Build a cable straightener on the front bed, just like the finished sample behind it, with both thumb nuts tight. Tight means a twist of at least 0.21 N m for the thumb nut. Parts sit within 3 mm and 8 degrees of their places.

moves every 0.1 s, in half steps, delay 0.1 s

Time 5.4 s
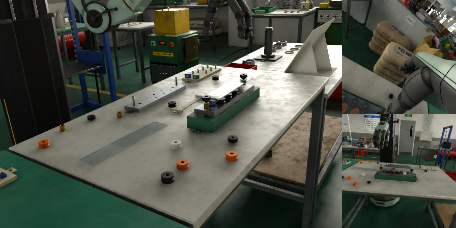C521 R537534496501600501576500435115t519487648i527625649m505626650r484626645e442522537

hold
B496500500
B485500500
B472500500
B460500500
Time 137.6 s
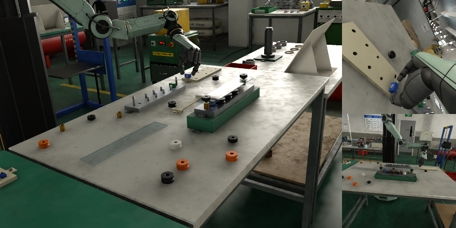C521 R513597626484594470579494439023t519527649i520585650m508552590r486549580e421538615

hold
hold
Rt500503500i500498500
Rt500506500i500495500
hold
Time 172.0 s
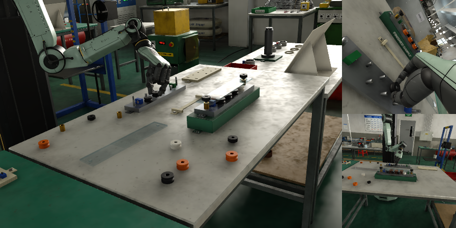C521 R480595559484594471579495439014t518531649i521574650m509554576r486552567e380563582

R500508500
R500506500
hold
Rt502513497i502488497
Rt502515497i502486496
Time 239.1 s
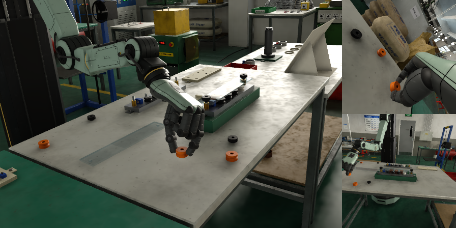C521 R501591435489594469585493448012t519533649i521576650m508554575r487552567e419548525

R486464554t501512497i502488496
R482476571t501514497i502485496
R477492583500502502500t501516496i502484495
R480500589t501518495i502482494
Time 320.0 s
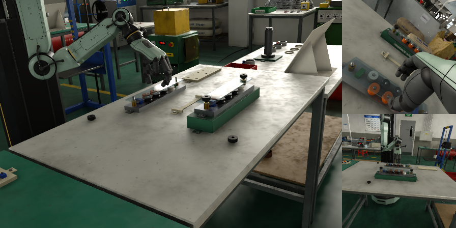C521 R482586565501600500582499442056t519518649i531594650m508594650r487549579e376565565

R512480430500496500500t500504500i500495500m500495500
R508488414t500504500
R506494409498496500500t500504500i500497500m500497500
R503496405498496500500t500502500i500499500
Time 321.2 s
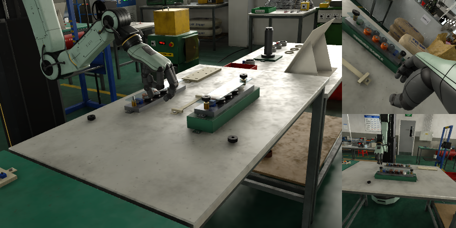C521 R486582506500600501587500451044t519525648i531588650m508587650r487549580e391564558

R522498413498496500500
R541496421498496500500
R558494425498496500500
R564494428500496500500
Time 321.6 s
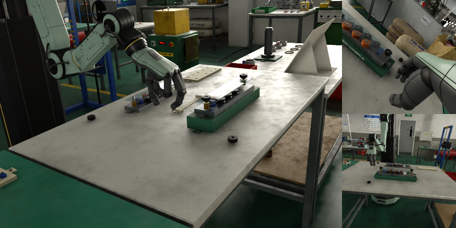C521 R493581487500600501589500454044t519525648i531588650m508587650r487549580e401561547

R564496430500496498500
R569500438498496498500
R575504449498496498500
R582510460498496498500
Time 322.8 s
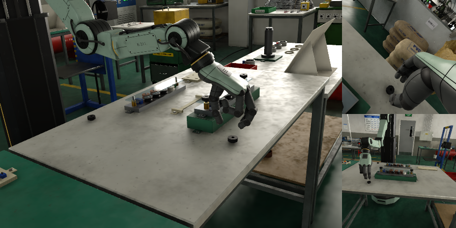C521 R536590465500600501592501461044t520525648i531588650m508587650r487549580e436536523

R502520500500500498500
R500510504
hold
hold
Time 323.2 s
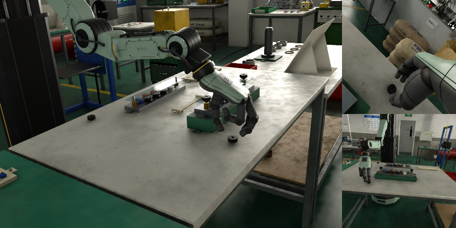C521 R536594465500600501592500461044t520525648i531588650m508587650r487549580e437535523

hold
R500508500
R500516502
R500520502
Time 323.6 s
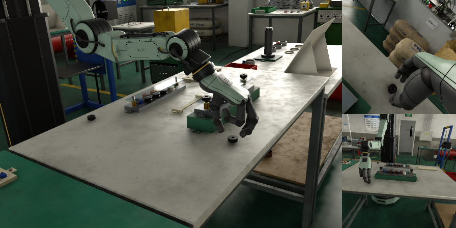C521 R536596465501600501592500461044t520525648i531588650m508587650r487549580e437535523

R502520502
R502518500
R500516500
R500510500
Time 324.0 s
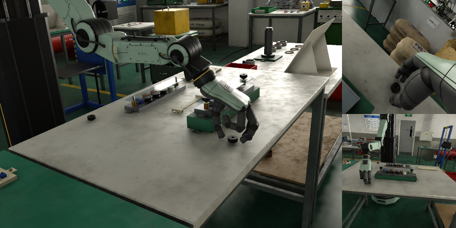C521 R537600465500600501592500461044t520525648i531588650m508587650r487549580e437535523

R500504500
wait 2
Rt500502500i500499500m500499500
Rt500505500i500496500m500495500
hold
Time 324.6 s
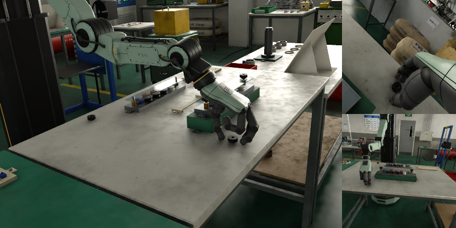C521 R537601465501600501592500461042t520525648i531587650m508587650r487549580e437535523

Rt500504500i500496500m500495500
Rt500503500i500496500m500495500
Rt500503500i500496500m500495500
Rt500503500i500496500m500495500
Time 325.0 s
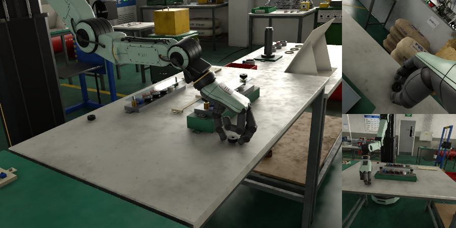C521 R537601465501600501592500461031t520530648i531582650m508580650r487549580e437535523

Rt500503500i500496500m500495500
Rt500504500i500496500m500495500
Ri500496500m500495500
Rt500504500i500496500m500498500
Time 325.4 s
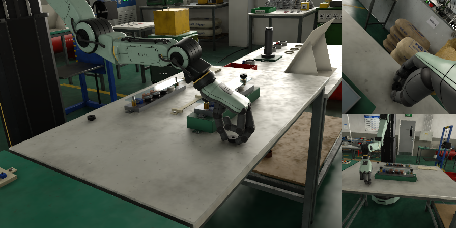C521 R537601465501600501592500461022t520534649i531577650m508574650r487549580e437535523

Rt499499500i500495500m500501500
Rt499501500i499500500m500499500
Rt500507498i499498499m500495498r500500499
Rt501513497i499497499m500493498r500500496
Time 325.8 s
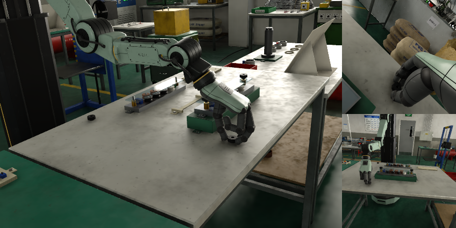C521 R537601465501600501592500461022t519533649i530575650m508574650r487549580e437535523

Ri500496499
Ri500495499r500500496
R500498500t501511497i499494498r500500497
R500486500m499493497r500500497
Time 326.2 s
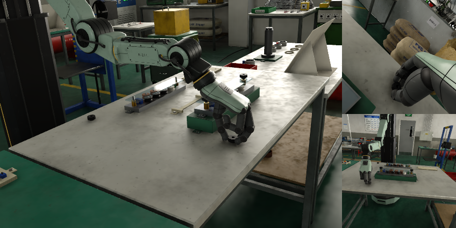C521 R537601465501600501592500461019t520536648i531574650m508573650r487549575e437535523

R500472500t501512497r500500497
R502466500r500501497
R502468502r500501497
R502480502
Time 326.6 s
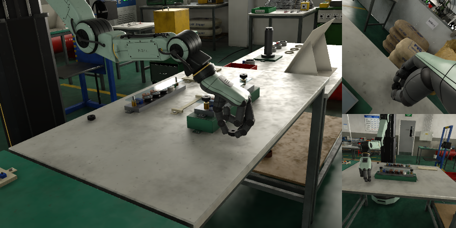C521 R537595465501600501592500461018t520536648i530574650m508572650r487549571e437535523

R500494500m500494498r500501497
hold
hold
R500498500r500501499
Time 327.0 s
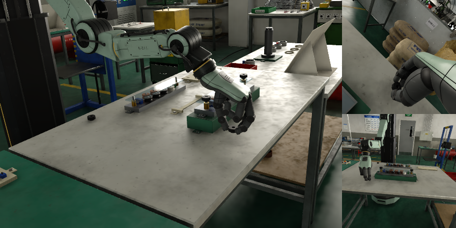C521 R537593465501600501592500461018t520535648i530574650m508572650r487550568e437535523

R500490500e500492500
R500476500e500478500
R500464500e498466500
R498452502e500462500
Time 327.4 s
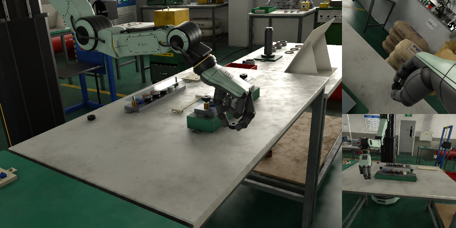C521 R537589465501600501592500461018t520535648i530574650m508572650r487551567e437533523

R498452502e500460500
R500456500e500458500
R500460500e500458500
R500460500e500458500
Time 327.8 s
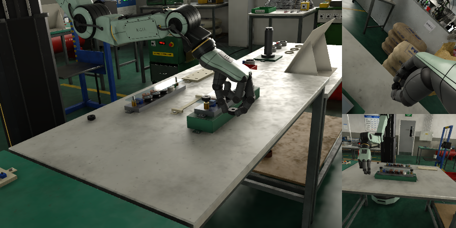C521 R537579465501600501592500461018t520535648i530574650m508572650r487551567e437524523

R500460500e500458500
R500458500e500458500
R500464500e500458500
R500478500e500466500
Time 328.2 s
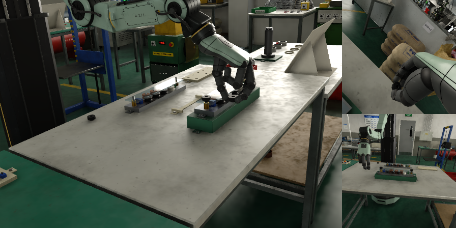C521 R537570465501600501592500461018t520535648i530574650m508572650r487551567e437514523

hold
R500500500
hold
hold
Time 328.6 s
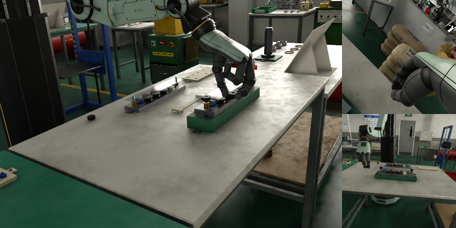C521 R537568465500600501592500461018t520535648i530574650m508572650r487551567e437510523

hold
R492498521500494500500
R483500544500486500500
R477502567500480500500
R475502583500476500500t500514496i499494498m500493497
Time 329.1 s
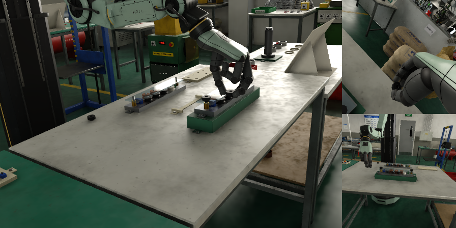C521 R535568470501600501594500465018t520535648i530574650m508572650r487551567e435514526

R474504590500474500500t500515496i499493498
R472506588502474500500
R472506588502474502500
R472506590502474502500
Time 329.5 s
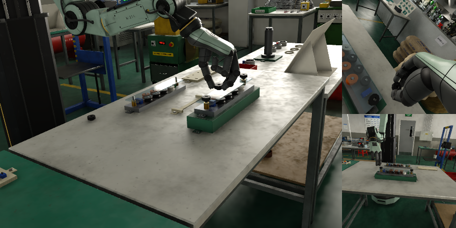C521 R529569489501600500599499483018t520536648i530574650m508572650r487551567e426523535

R474504592502474502500
R476502589500474502500
R479502577500470500500
R481504567502466500500
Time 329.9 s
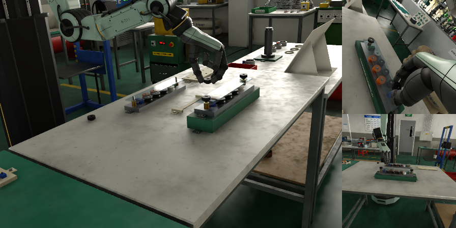C521 R524570509501600500600499503018t520536648i530574650m508572650r487551567e419529543

R485504560502466502500
R485504558502466502500
R487502558502464502500
R487502558502464500500
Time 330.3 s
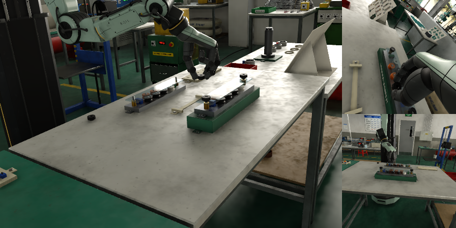C521 R519571523501600500596499528018t520536648i530574650m508572650r487551567e416531547

R487504558502464500500
R487506558500466502500
R486506556500466502500
R486504554502464500500
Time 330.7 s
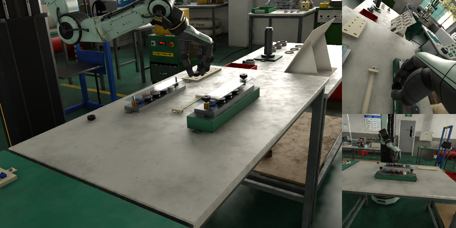C521 R516572536500600500585500553018t520536648i530574650m508572650r487551567e416532549

R486502556502464500500
R486502556500466502500
R486504556500466502500
R486508554502466500500
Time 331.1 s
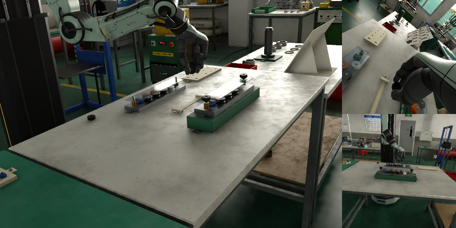C521 R513572548500600500567500574018t520536648i530574650m508572650r487551567e417531551

R488508550502466500500
R487508546502466502500
R489506544500466502500
R488506540500466500500
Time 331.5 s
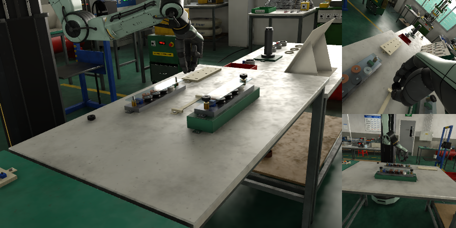C521 R510574560500600500545500589018t520536648i530574650m508572650r487551567e419531554

R488506538502466500500
R488508538502466500500
R488506538500466500500
R488506538500466502500
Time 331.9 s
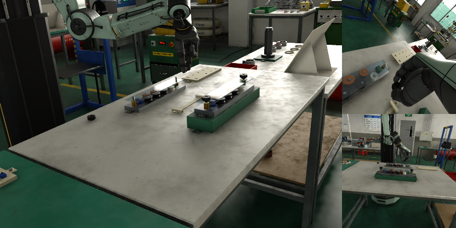C521 R507576569500600500519500598018t520536648i530574650m508572650r487551567e423529556

R488506540500466502500
R486508540500466500500
R486508540500466500500
R487506542500466500500t502514496m499492496
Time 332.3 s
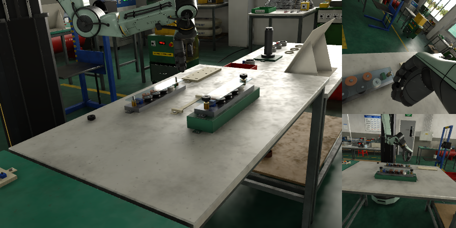C521 R504577577500600500493500600018t520536648i530574650m508572650r487551567e427528559

R486506540500464500500
R486508538500466502500
R486512540500468502500
R484518540500470500500
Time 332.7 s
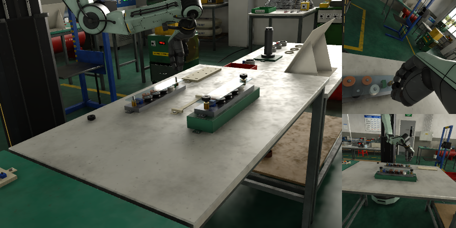C521 R501579586500600500466500594018t521536648i530574650m507571649r487551567e431526563

R488520534500478500500
R491520525500484500500
R496516515t499512497i500494498m501495498
R498510504502498500500t499509498i500495499
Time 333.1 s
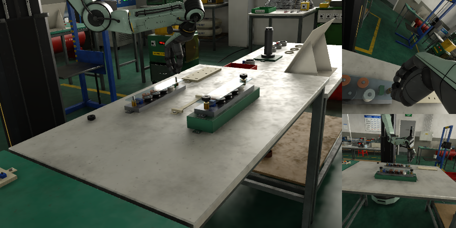C521 R498584594500600499449501586018t521536648i530574650m507571649r487551567e433525567

R500504498
R500502498
Rt499510497m499495498
hold
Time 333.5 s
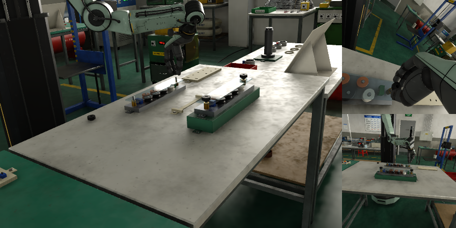C521 R498585594500600500448500586018t520535649i531574650m508572649r487551567e433524567

hold
R500504500
R502508500
R502508500
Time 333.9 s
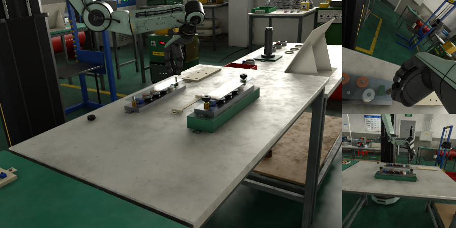C521 R498586594500600500448500586018t520535648i531574650m508572650r487551567e433525567

R502508500
R500506500
R500506500
R500506500
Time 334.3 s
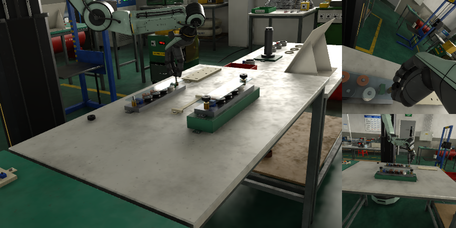C521 R498587594500600500448500586018t520535648i531574650m508572650r487551567e433524567

R500506500
hold
Rt501511498i499495498
Rt501512497i499494498m500494498
